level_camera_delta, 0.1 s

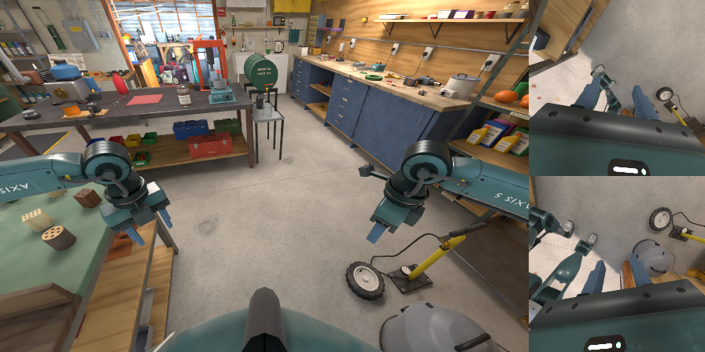R 276 395 262, 0 100 1, 72 0 70, 43. L -271 397 263, 0 100 0, 70 0 71, 57. Base. Head 0 40. Camera 587, 0 64 77, 100 0 0

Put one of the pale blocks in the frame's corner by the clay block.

R500500500500500500500 L500500500 B561503551
